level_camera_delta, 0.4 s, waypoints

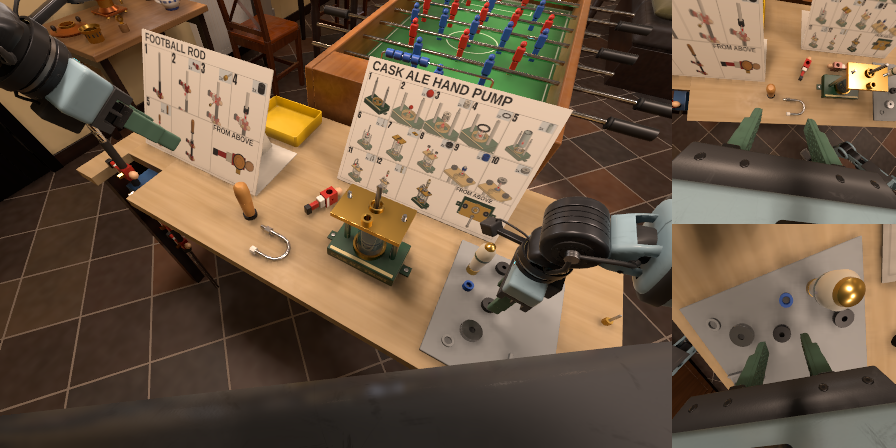R 305 524 215, 0 100 0, 59 0 81, 46. L -250 256 345, 32 87 39, 77 0 -63, 60. Base. Camera 581, 0 81 59, 100 0 0

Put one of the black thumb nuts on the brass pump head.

R496538499 L500500500 B500500500
